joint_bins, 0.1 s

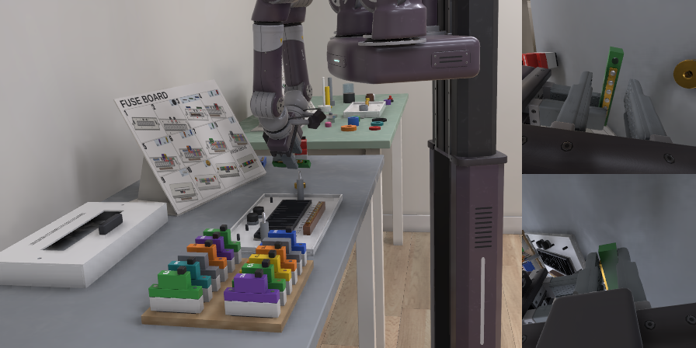R joints 53 36 83 67 69 43 -99, 263 -221 60, 31 64 -70, -30 -64 -71, 20. L joints -43 51 54 70 103 43 -83, 232 -179 73, -30 -64 -71, 31 64 -71, 37. Torso joints 848. Base. Camera 378 1518 427, -3 -97 -22, -100 5 -6

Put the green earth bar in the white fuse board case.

128 128 128 128 128 128 128 0 126 131 128 125 130 128 128 99 128 128 128 128
